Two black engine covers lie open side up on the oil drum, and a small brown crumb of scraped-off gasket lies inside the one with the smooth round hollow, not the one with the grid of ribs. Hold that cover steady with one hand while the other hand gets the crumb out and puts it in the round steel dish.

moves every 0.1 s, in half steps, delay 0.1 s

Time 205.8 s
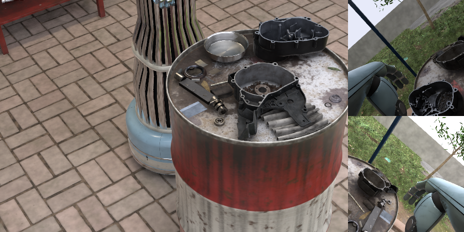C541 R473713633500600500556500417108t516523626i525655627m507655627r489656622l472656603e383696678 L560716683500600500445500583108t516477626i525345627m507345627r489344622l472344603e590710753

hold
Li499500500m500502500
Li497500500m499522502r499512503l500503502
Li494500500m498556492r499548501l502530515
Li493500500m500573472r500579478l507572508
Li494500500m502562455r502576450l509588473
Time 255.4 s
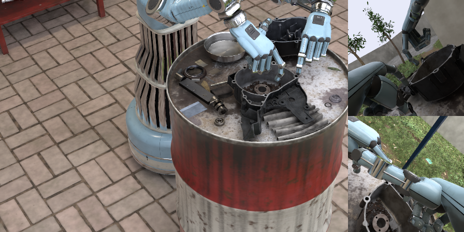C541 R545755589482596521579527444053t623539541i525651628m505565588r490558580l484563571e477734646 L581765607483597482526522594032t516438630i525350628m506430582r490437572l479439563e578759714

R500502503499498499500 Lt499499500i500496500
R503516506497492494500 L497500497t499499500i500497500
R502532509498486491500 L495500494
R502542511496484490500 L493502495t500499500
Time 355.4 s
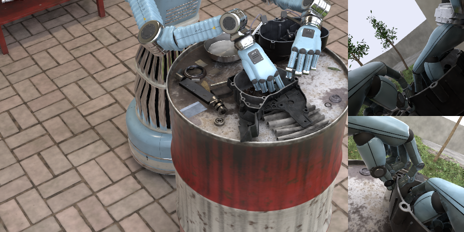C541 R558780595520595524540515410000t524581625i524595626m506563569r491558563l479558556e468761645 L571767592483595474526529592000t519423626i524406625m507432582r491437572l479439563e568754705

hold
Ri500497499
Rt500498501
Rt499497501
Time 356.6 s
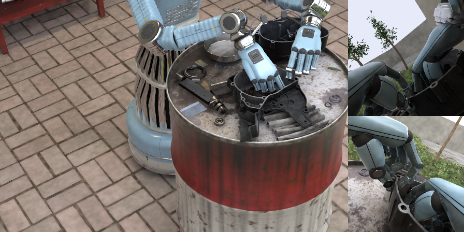C541 R558780594521595524540514409000t522574628i524592625m506563569r491558563l479558556e468760645 L571767592483595474526529592000t519423626i524406625m507432582r491437572l479439563e568754705

Rt501492501
Rt502492501
Rt502492501i500502501
R500506506t502493501i500503501
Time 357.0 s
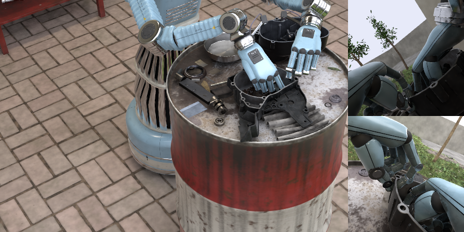C541 R557780594521595524540514409000t523572628i524594626m506563569r491558563l479558556e468760645 L571767592483595475526529592000t519423626i524406625m507432582r491437572l479439563e568754705

Rt503493501i501504501
hold
Rt501493501
Rt499493501i500501499
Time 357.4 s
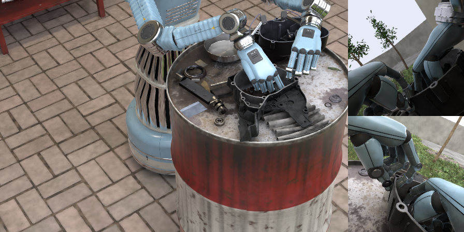C541 R557780594521595524540514409000t525572628i525596627m506563569r491558563l479558556e467761645 L571767592483595475526529592000t519423626i524406625m507432582r491437572l479439563e568754705

hold
hold
R501504504
R501502504
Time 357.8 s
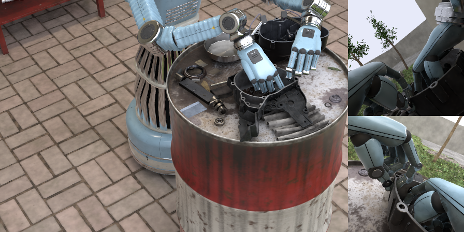C541 R557780594521595524540514409000t524572627i525596626m506563569r491558563l479558556e467761645 L572767592483595474526529592000t519423626i524406625m507432582r491437572l479439563e568754705

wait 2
R501500504
R500496503
R500492503
R499492501t498495501i499498500
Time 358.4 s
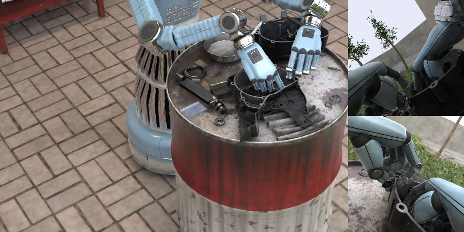C541 R557779594520595524540515409000t524568628i525596626m506563569r491558563l479558556e468760645 L571767592483595474526529592000t519423626i524406625m507432582r491437572l479439563e568754705

R499492501
R497492500t497497500i500498500
R500500500
Rt499497500
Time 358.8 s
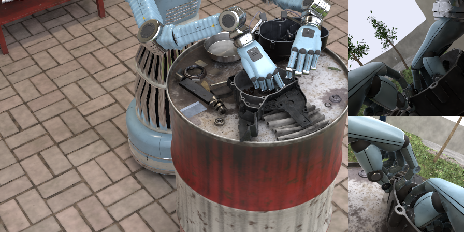C541 R557778594520595524540515410000t521565628i524594626m506563569r491558563l479558556e468760645 L571767592483595474526529592000t519423626i524406625m507432582r491437572l479439563e568754705

Rt501498500
R500500503t503497500
Rt504496500
R499494501500498500500t504495500
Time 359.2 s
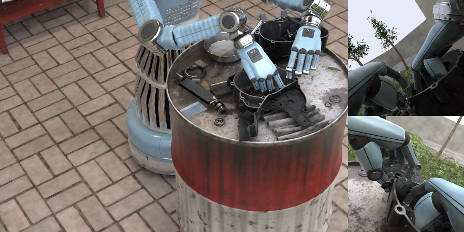C541 R557779594520595525540515410000t523563628i525594626m506563569r491558563l479558556e468760645 L571767592483595474526529592000t519423626i524406625m507432582r491437572l479439563e568754705

R495480494501490501500
R489466485501482504500t500496500
R487458482500480508500t497498500
R488456484499478511500
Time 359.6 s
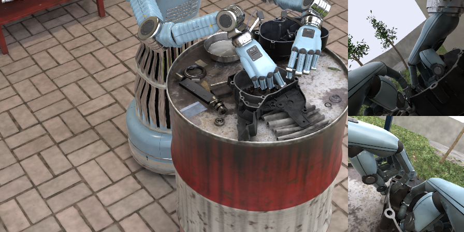C541 R555773591514595528549518415004t525559628i525594626m506563569r491558563l479558556e469754644 L572767592483595474526529592000t519423626i524406625m507432582r491437572l479439563e568754705

R491456487499478514500t497499500
R491460487498480515500
R489464488496480514500
R486470488495480512500
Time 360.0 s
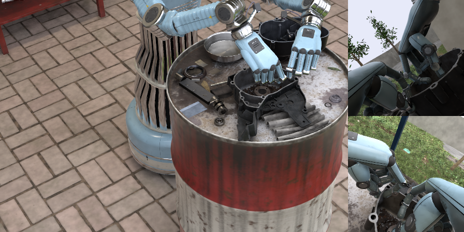C541 R552763588497596527562523425004t522558628i525594626m506563569r491558563l479558556e474743645 L572767592483595474526529592000t519423626i524406625m507432582r491437572l479439563e568754705

R486474488494480511500
R489476488492480512500
R491480490494484511500
R492486494497488508500
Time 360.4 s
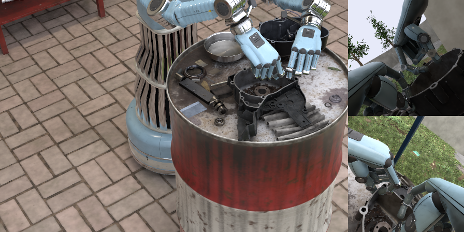C541 R549759585487597523569525432005t522557628i525594626m506563569r491558563l479558556e479734647 L572767592483595474526529592000t519423626i524406625m507432582r491437572l479439563e568754705

R494492497
hold
hold
Rt498507499i499501500m501502505r500502504l501501504
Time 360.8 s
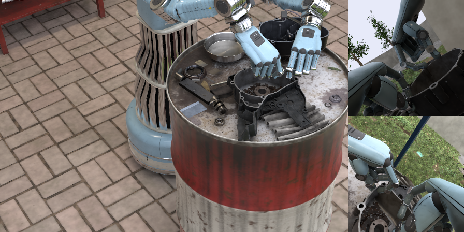C541 R548758585484596522570526434005t522557628i525594626m506563569r491558563l479558556e480732648 L572767592483595474526529592000t519423626i524406625m507432582r491437572l479439563e568754705

Rt495519498i493505501m501506512r499505508l501502507
Rt495518498
Rt497514498
Rt499505498i499498500m500501502r500501500l501501500
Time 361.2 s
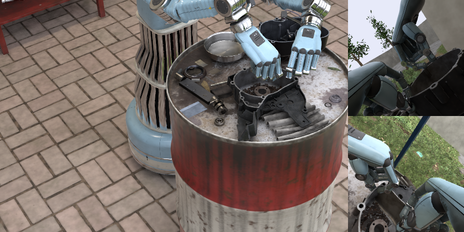C541 R548758585485596522570526434000t517574627i518599627m507569579r490563571l479560563e480732648 L572767592483595474526529592000t519423626i524406625m507432582r491437572l479439563e568754705

Rt499505499i499500500m500500503r500500501l501500500
Rt499503499i500497500m500499502r500500499l501500499
Rt499507498i500493498m500499498r500500497l501500497
Rt499510496i501489497m500499496r500500496
Rt498500500i499502500m500499500r500500499l501500499
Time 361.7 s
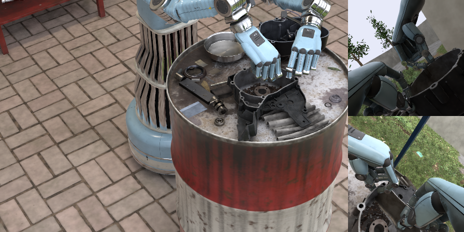C541 R548758585485596522570526434000t518578626i518596626m507570578r491563569l479561561e480733648 L572767592483595474526529592000t519423626i524406625m507432582r491437572l479439563e568754705

Rt498500501i499505502m500499504r500500503l500500502
Rr500500503
Rt499502500r500501502l501500502
Rt499503499l501500501
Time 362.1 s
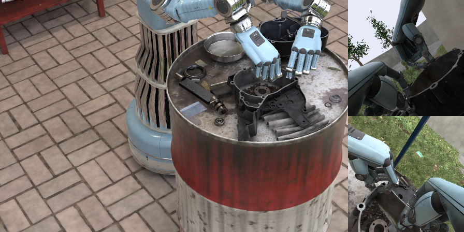C541 R548758585485596522570526434000t517576627i517600628m507572579r491562571l479561562e480733648 L572767592483595474526529592000t519423626i524406625m507432582r491437572l479439563e568754705

Rt500499500i501499500m499494500r499496498l501497498
Rt505494501i503495498m499496496r499498494l501499495
Rt505496501r499498494l501499495
Rt504500500m500497494r500499494l501499496
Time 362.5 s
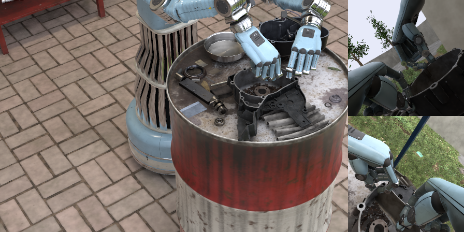C541 R548758585485596522570526434000t521572628i520596626m506568576r490560567l479559558e480733648 L572767592483595474526529592000t519423626i524406625m507432582r491437572l479439563e568754705

Rt502502499i502499500m500497495r500498496
Rm500496496
Rm500496496
Ri502500500
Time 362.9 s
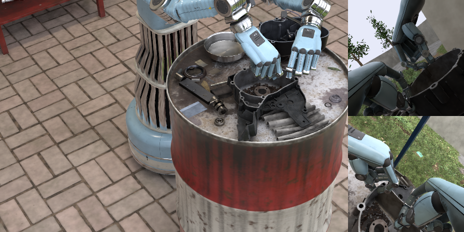C541 R548758585485596522570526434000t523574627i522595626m506564570r491558564l479558556e480733648 L572767592483595474526529592000t519423626i524406625m507432582r491437572l479439563e568754705

hold
hold
R505506509499508496500i501500500
R512514519496514490500
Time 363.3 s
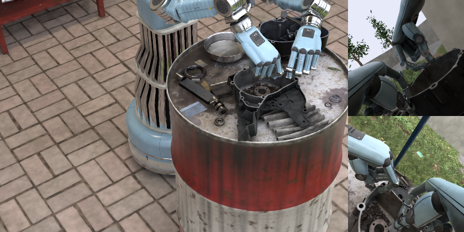C541 R549759586486597522569525432000t523574627i524595626m506563570r491558563l479558556e478734647 L572767592483595474526529592000t519423626i524406625m507432582r491437572l479439563e568754705

R516522523496518487500
R517526525498518489500
R518542526500512492500
R517556525500506494500
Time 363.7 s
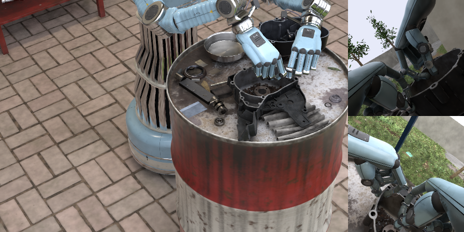C541 R553766591497598520562518424000t523574627i524595626m506563570r491558563l479558556e472746644 L571767592483595474526529592000t519423626i524406625m507432582r491437572l479439563e568754705

R513558518
R508554512
R504542507
R501528507
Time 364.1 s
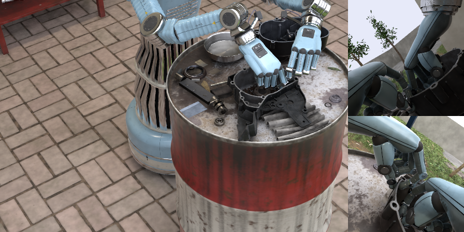C541 R555777593498598520561517423000t523574627i524595626m506563570r491558563l479558556e470755644 L572767592483595474526529592000t519423626i524406625m507432582r491437572l479439563e568754705

R501512504
R499504501
hold
hold
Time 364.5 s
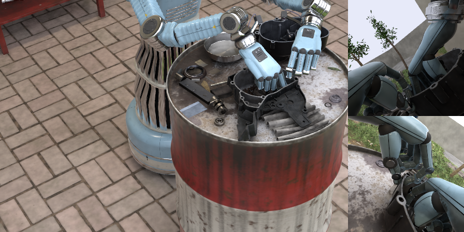C541 R555779594498598521561518423000t523574627i524595626m506563570r491558563l479558556e470756644 L572767592483595474526529592000t519423626i524406625m507432582r491437572l479439563e568754705

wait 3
R500498500
hold
hold
R499502501
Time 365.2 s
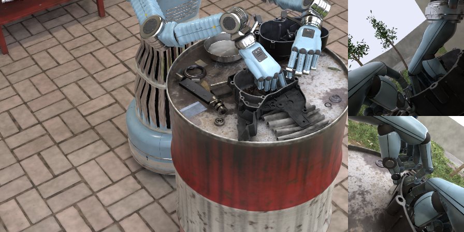C541 R555779594498598521561518423000t523574627i524595626m506563570r491558563l479558556e470756644 L572767592483595474526529592000t519423626i524406625m507432582r491437572l479439563e568754705

hold
R500502500
hold
hold
Ri501500500
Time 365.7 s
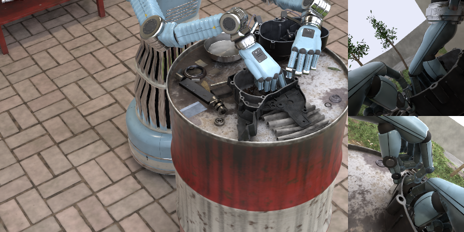C541 R555779594498598521561518423000t523574627i524594626m506563570r491558563l479558556e470756644 L572767592483595474526529592000t519423626i524406625m507432582r491437572l479439563e568754705

hold
hold
R500500503i501501501
Ri500501501
Ri499502501
